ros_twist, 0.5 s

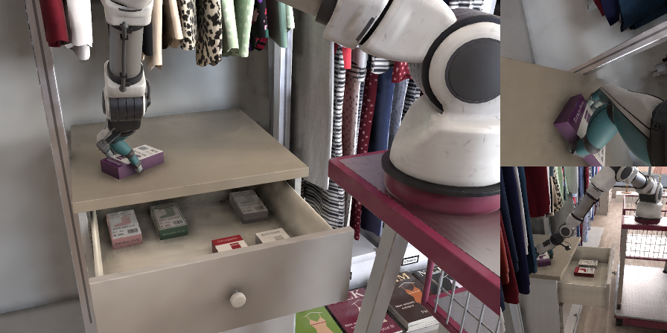R 663 -680 198, -35 -28 -89, 54 -84 5, 64, tips 16 8 124, 21 87 125, 4 87 125, -13 87 122. Camera 727 372 625, -30 -87 -40, -94 33 -1

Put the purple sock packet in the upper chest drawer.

twist: {linear: {x: -0.006, y: 0.053, z: 0.033}, angular: {x: 0.00, y: 0.01, z: 0.16}}
gripper: {position: 0.049}
thumb: {thumb_x: -0.001, thumb_y: 0.002, thumb_z: 0.000}
index: {index_x: 0.002, index_y: -0.003, index_z: -0.001}
middle: {middle_x: 0.000, middle_y: -0.003, middle_z: 0.000}
ring: {ring_x: 0.000, ring_y: -0.002, ring_z: 0.000}
